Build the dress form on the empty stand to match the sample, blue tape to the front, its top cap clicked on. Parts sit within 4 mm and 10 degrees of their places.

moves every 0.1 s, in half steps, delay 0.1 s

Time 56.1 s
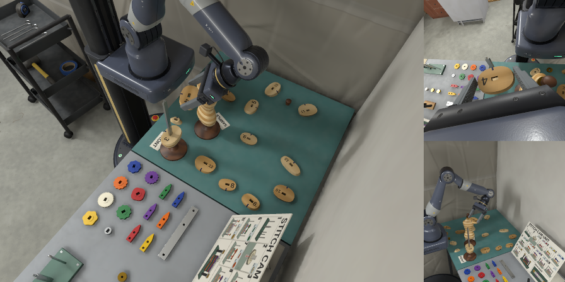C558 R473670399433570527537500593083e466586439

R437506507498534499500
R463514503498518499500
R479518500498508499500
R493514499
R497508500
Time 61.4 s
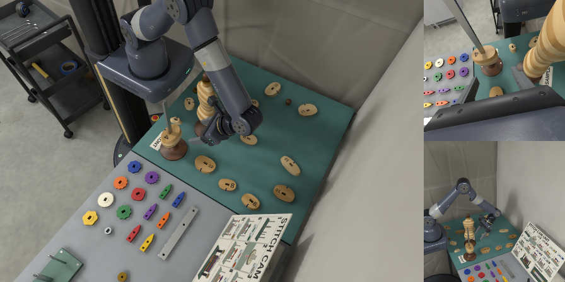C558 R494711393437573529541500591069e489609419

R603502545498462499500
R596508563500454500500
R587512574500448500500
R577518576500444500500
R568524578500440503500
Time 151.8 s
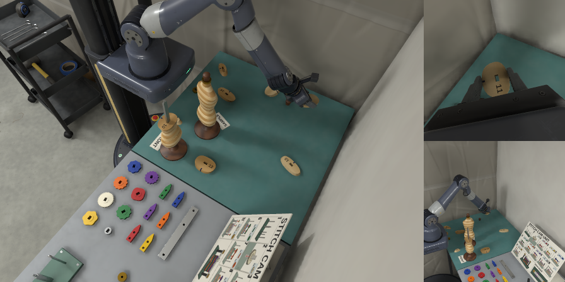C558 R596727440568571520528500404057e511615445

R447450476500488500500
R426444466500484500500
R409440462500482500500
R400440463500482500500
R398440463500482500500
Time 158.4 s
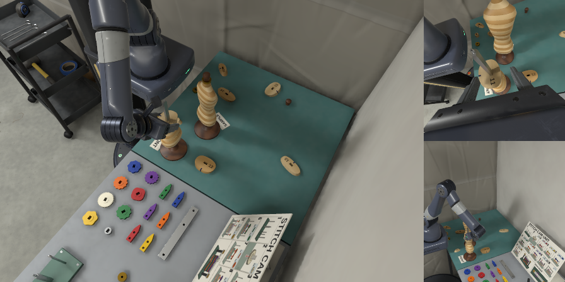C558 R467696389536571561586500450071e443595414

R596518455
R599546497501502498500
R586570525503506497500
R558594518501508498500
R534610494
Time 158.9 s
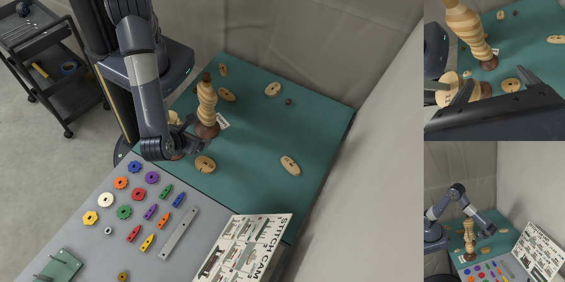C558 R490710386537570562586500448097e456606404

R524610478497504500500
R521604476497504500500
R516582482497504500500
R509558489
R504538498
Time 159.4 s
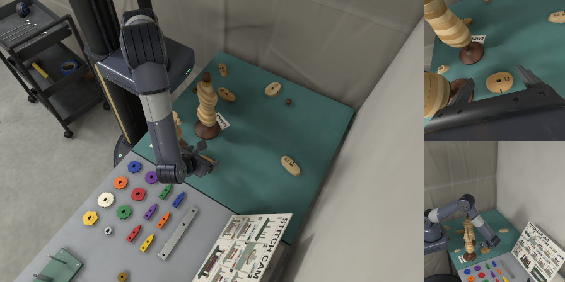C558 R495735381538570560584500446097e461624392

R500522500
R499512502
R499506502
hold
R499500502
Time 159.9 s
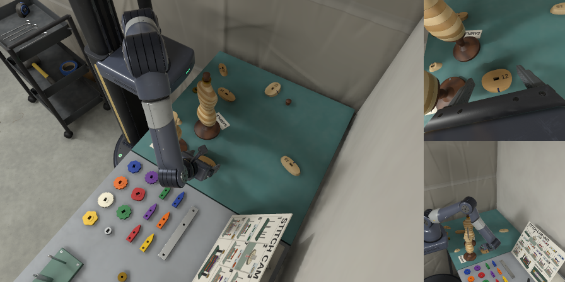C558 R495739381538571560584500446097e461626391

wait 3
R500518506500502500500
R501536508500504500500
R499536507
R498524506
R499514502
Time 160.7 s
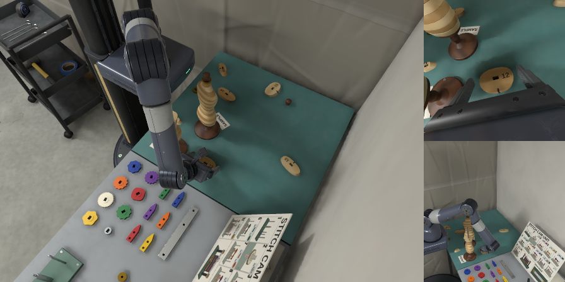C558 R495745382539570559583500445097e461631389

R499508502
hold
hold
R500500500500500500478
hold
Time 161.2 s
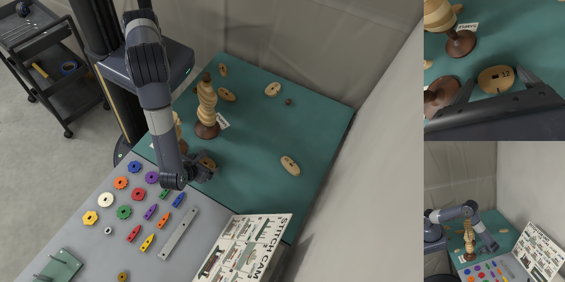C558 R495747382539571559583500445097e461632388

hold
hold
hold
R500498503
R500494503500500500494
R499480502
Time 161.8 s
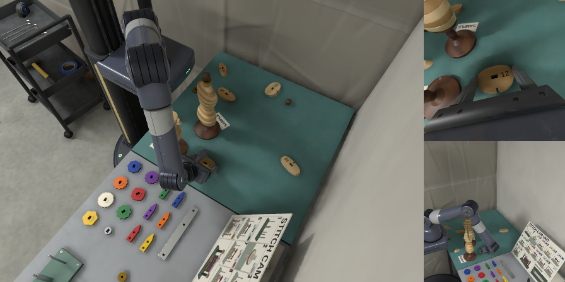C558 R495747382539570559583500445079e462632388

R499462502500502500500
R495438503500506500500
R492422506500508500500
R491430508500508500500
R496450507500508500500
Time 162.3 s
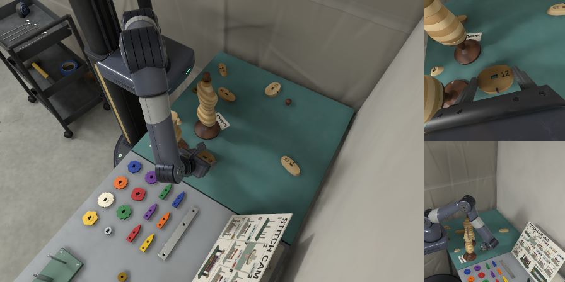C558 R494732383542571557581500441079e458619395

R499476504
R499492502
hold
hold
R499476504500506500500
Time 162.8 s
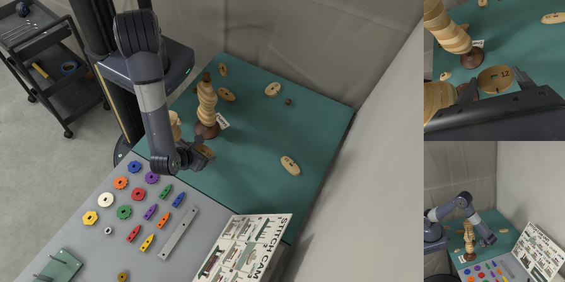C558 R494728383543571556579500439079e458616396

R498450506500512500500
R489418507499522502500
R482394509500534500500
R479380506500544500500
R479378500500550500500
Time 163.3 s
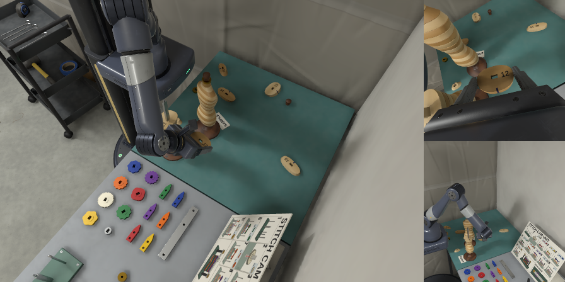C558 R491705384556571542561500420079e450597412

R476380498500556500500
R470384498501560498500
R462398505501562498500
R456412512501564498500
R449432517500564497500
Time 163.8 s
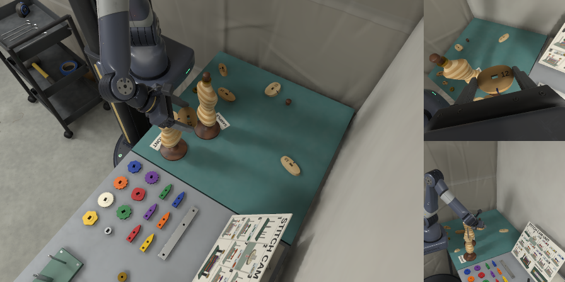C558 R480674386571571501501500400079e440579446

R444452520500564497500
R442472532500562500500
R444490544500558500500
R455506543502546501500
R469518534500532503500
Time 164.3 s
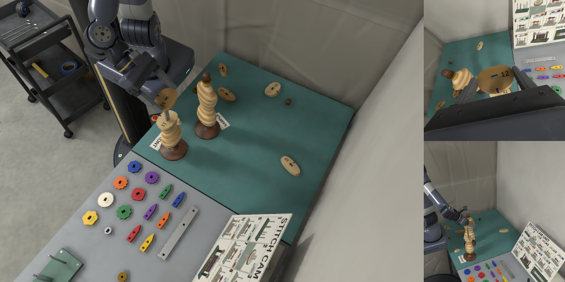C558 R467669394564570467454500411079e442577479

R483522520500516503500
R494520508502506501500
R498514499
R500508500
hold
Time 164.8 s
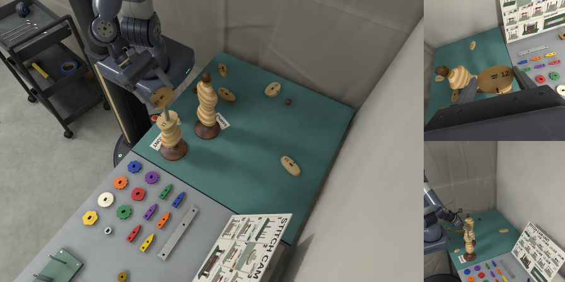C558 R464674397560571463447500415079e443577481

hold
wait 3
R500502497
hold
hold
hold
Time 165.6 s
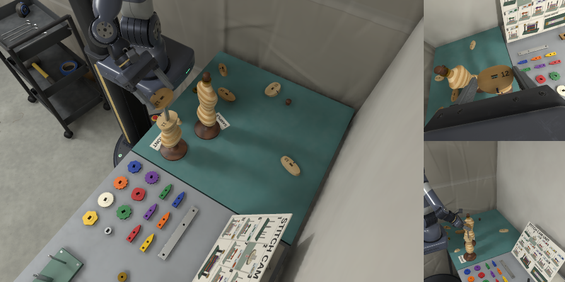C558 R464674397560571463447500415079e443577481

R504504501
R506510502
R504516501
R503518500
R500518500
R500514500
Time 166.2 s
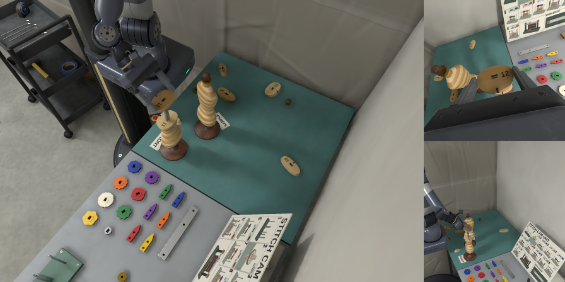C558 R465678397560571463447500415079e442577477

R500508500
hold
hold
hold
R500528500
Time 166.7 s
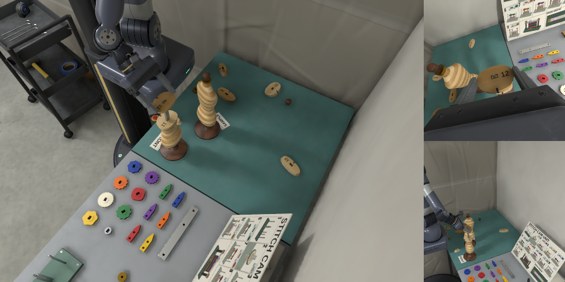C558 R465679397560571463447500415079e442577476

R501560498
R500576497
R501574498
R500558500
R500534500
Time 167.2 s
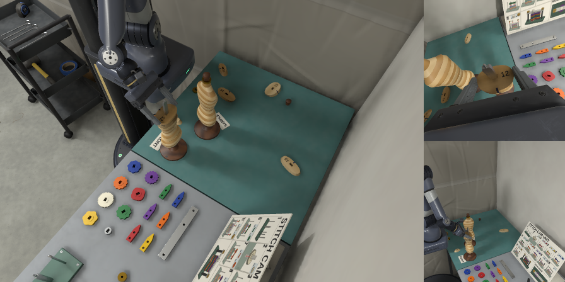C558 R465696397560570463447500415079e437578453

R500518500
R500510500500500500514
hold
hold
R500500500
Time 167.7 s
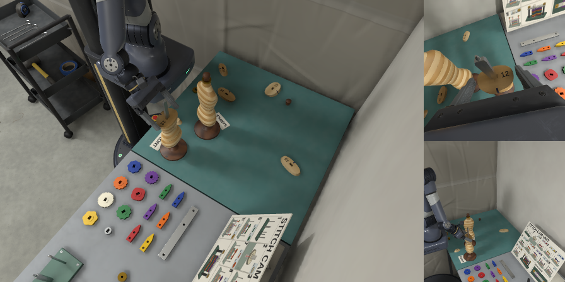C558 R465699397560571463447500415093e436579449

hold
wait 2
R491488511
R482476527500496503500
R485470561503486505500
R497470587505476510509
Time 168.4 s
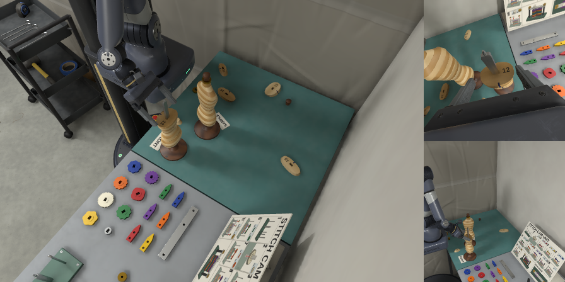C558 R463695404561572466451500413093e438577460

R526470596505464510500
R556470592505454510500
R576470565502454507500
R587468534502456501500
R596464510501454498500
